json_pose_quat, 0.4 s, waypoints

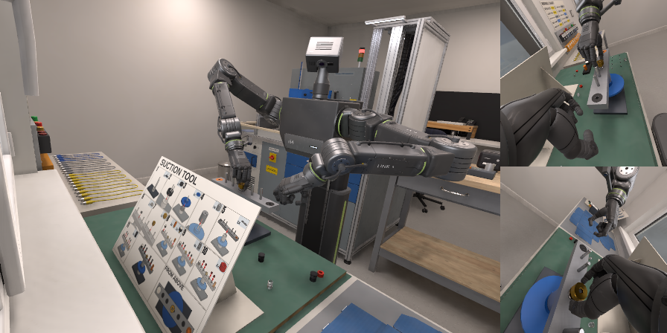R 442 6 978, 0 0 -100, 24 97 0, 21, tips 13 16 104, 12 63 106, 6 36 62, -8 34 53, -18 33 47. L 440 211 982, -21 -16 -96, -57 82 0, 17, tips 14 -19 90, 14 -60 92, 5 -37 62, -8 -34 55, -18 -33 50. Base. Camera 992 625 1273, -66 -70 -27, -74 66 8
{"right": {"position": [0.442, 0.006, 0.978], "rotation": [0.000, 0.120, 0.993, -0.001], "gripper": 0.021, "thumb": [0.013, 0.016, 0.104], "index": [0.012, 0.063, 0.106], "middle": [0.006, 0.036, 0.062], "ring": [-0.008, 0.034, 0.053], "little": [-0.018, 0.033, 0.047]}, "left": {"position": [0.440, 0.211, 0.982], "rotation": [0.126, 0.298, -0.945, 0.042], "gripper": 0.017, "thumb": [0.014, -0.019, 0.090], "index": [0.014, -0.060, 0.092], "middle": [0.005, -0.037, 0.062], "ring": [-0.008, -0.034, 0.055], "little": [-0.018, -0.033, 0.050]}, "base": [0.000, 0.000, 0.000]}

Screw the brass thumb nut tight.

{"right": {"position": [0.442, 0.005, 0.977], "rotation": [-0.001, -0.223, 0.975, -0.001], "thumb": [0.012, 0.016, 0.104], "ring": [-0.008, 0.034, 0.055], "little": [-0.018, 0.032, 0.050]}, "left": {"position": [0.441, 0.211, 0.982], "thumb": [0.013, -0.019, 0.091]}}
